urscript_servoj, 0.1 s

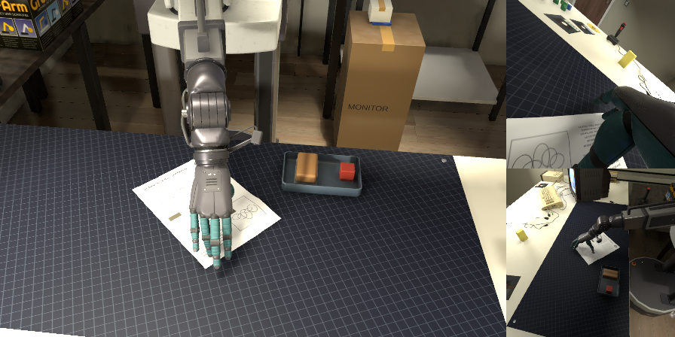R joints -13 80 79 -1 -42 9, 693 166 22, 0 7 -100, 99 11 0, 93, tips 15 -15 121, 22 110 116, 4 132 112, -11 98 121, -33 112 91. Torso joints 561. Camera 1291 281 725, -74 -8 -67, -11 99 0
servoj([-0.2275, 1.3921, 0.079, -0.0248, -0.7395, 0.1567])
rq_move(0)
set_thumb([0.015, -0.015, 0.121])
set_index([0.022, 0.110, 0.116])
set_middle([0.004, 0.132, 0.112])
set_ring([-0.011, 0.098, 0.121])
set_little([-0.033, 0.112, 0.091])
set_torso([0.561])

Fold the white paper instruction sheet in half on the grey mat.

servoj([-0.2639, 1.4058, 0.083, -0.1526, -0.7745, 0.3679])
set_ring([-0.012, 0.099, 0.120])
set_little([-0.033, 0.112, 0.090])
